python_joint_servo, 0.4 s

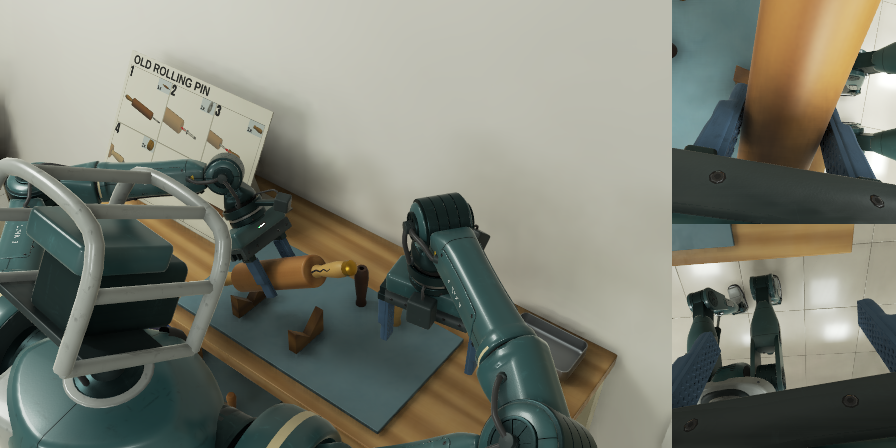R joints -8 127 37 118 -45 93 -136, 316 -272 1161, 0 0 -100, 0 -100 0, 110. L joints 94 40 -90 97 -63 68 -47, 464 60 1005, -8 -55 -83, -99 16 0, 54. Torso joints 372. Base. Camera -371 -533 1957, 67 39 -63, 50 -87 -1
right.servo_j([-0.131, 2.212, 0.653, 2.058, -0.791, 1.627, -2.369])
right.gripper.move(0.110)
left.servo_j([1.647, 0.697, -1.577, 1.685, -1.094, 1.180, -0.815])
left.gripper.move(0.054)
torso.move(0.372)
base.move(0.000, 0.000, 0.000)

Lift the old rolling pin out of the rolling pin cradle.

right.servo_j([-0.130, 2.211, 0.653, 2.059, -0.791, 1.627, -2.368])
left.servo_j([1.642, 0.706, -1.564, 1.687, -1.076, 1.177, -0.823])
left.gripper.move(0.044)
